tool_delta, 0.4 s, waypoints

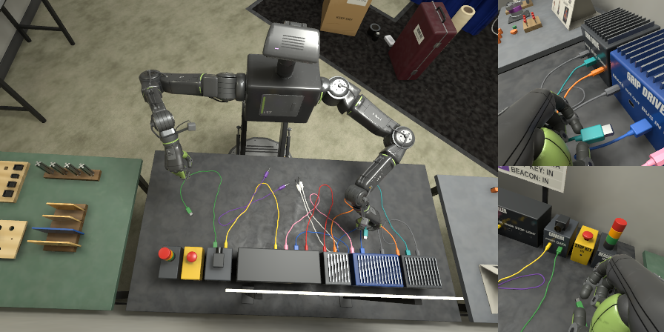R -171 1027 419, 38 93 -4, -8 -1 -100, 4, tips 17 33 106, 18 61 108, 6 44 74, -10 40 66, -21 39 59. L 555 1178 228, -4 93 -38, -100 -1 8, 4, tips 17 -33 106, 18 -60 109, 6 -45 64, -10 -43 57, -22 -41 51. Base. Camera 1258, 5 92 40, 100 -6 0

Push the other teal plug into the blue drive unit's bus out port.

R500500501t500500500i500500500m500500500r500500500l500500500 L514462539506501486496t501494496i501509495m500500499r499499499l500500500
